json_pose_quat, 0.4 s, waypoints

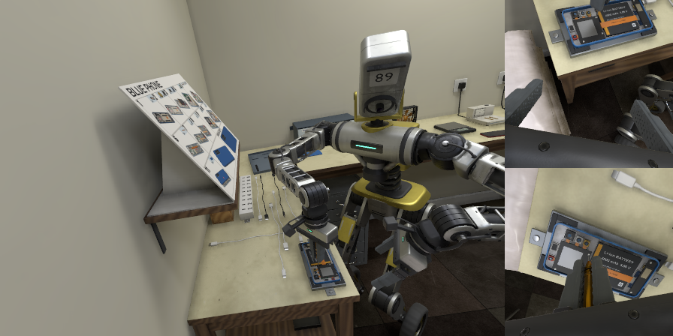R 481 63 61, 0 0 -100, -3 -100 0, 9. L 410 206 68, 24 -56 -79, -92 -39 0, 110. Base. Camera 899 425 612, -51 -75 -41, -77 62 -17
{"right": {"position": [0.481, 0.063, 0.061], "rotation": [0.000, 1.000, -0.017, 0.001], "gripper": 0.009}, "left": {"position": [0.410, 0.206, 0.068], "rotation": [0.178, 0.790, -0.522, 0.268], "gripper": 0.110}, "base": [0.000, 0.000, 0.000]}

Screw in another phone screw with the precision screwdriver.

{"right": {"position": [0.481, 0.062, 0.060], "rotation": [-0.001, 0.914, 0.407, 0.001], "gripper": 0.000}}
